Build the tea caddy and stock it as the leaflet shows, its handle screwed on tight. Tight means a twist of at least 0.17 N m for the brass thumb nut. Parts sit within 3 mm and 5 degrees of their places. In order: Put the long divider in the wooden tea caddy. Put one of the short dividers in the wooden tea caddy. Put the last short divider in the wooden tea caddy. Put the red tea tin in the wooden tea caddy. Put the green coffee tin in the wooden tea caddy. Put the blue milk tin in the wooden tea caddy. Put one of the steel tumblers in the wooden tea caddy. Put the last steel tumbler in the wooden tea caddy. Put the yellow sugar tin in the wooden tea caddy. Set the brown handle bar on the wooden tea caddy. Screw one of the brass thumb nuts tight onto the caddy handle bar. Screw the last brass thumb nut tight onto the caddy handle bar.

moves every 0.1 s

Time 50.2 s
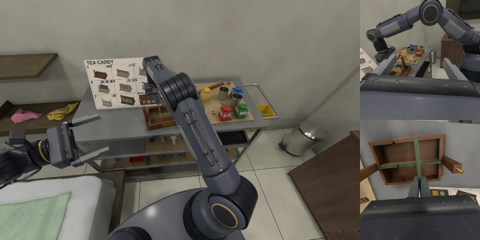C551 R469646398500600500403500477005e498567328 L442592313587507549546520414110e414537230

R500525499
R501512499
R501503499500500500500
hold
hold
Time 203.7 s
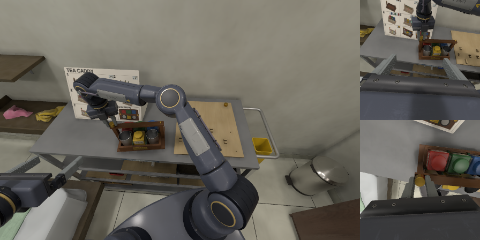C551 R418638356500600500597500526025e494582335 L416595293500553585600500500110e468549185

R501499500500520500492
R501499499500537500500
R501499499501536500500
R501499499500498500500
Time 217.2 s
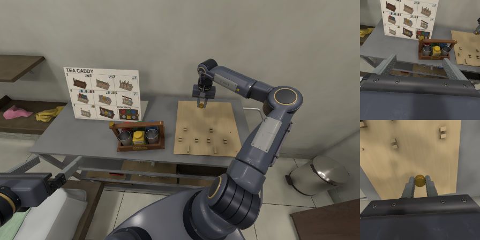C551 R527644391500600501401500515025e582584334 L416595293500553585600500500110e467549185

R456487472500492501500
R457487472499492501500
R457487472500492500500e483495508
R456487472500492500500
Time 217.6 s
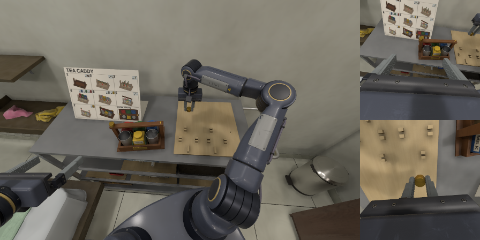C551 R509639380500600501400500503025e576580337 L416595293500553585600500500110e467549185

R456487472500492500500
R457487473500492500500
R458488473500492500500
R457489472500492500500
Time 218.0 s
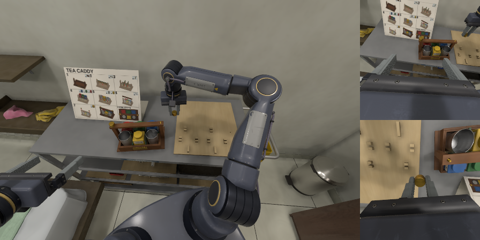C551 R493635370500600501400500493025e565577341 L416595293500553585600500500110e467549185

R460491474500492500500
R465494477500493501500
R474500483499495501500
R483504488499497500500
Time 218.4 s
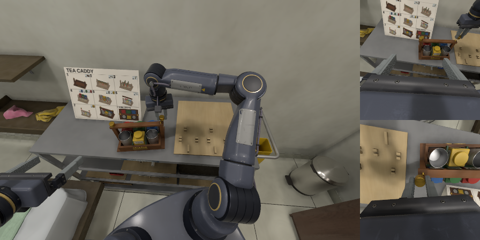C551 R477633360500600500402500482025e555577344 L416595293500553585600500500110e467549185

R492503494e493505504
R498500497
hold
R500499499
R500500499
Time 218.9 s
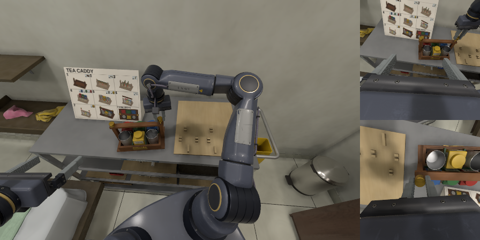C551 R476634359500600500402500482025e553578345 L416595293500553585600500500110e467549185

R500502499501499500500
R501504500
R501504500
R501503500
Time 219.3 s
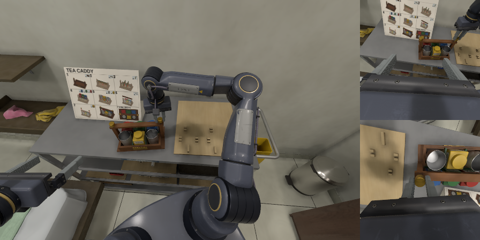C551 R476635359500600501402500481025e553578345 L416595293500553585600500500110e467549185

R500503499
R500503499
R500503499
R500503499
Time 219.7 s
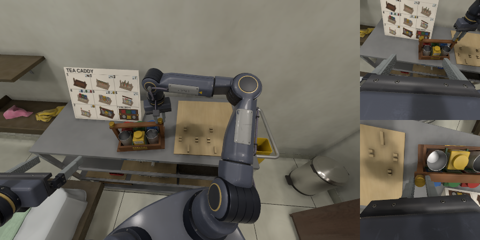C551 R476637359500600501402500481025e553579345 L416595293500553585600500500110e467549185

hold
R500500499
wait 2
R500500499500500500505
hold
R500500499500511501500
